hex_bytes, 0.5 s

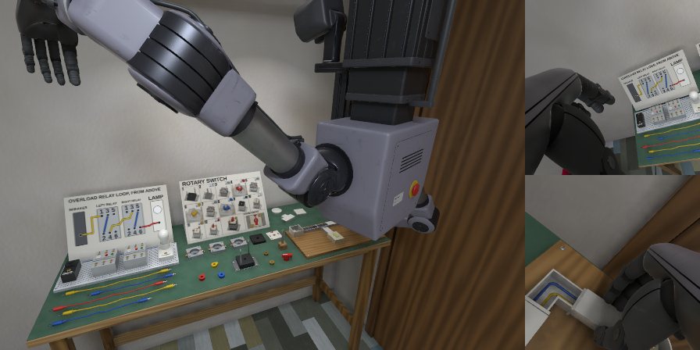R 505 705 1173, 1 100 1, 91 -1 41, 24, tips 15 26 124, 22 65 125, 5 64 125, -12 43 56, -28 40 51. L -380 7 551, 0 100 0, 66 0 -75, 96, tips 15 12 123, 26 -105 124, 5 -106 125, -16 -106 122, -40 -102 103. Base. Camera 746, 0 35 94, 100 -1 0

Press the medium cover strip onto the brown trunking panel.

7FE7FB81F800800800E6C800800800800800800800800800800800800800800800800800800800800800000800800800800800800800800800800800800800800800800800800
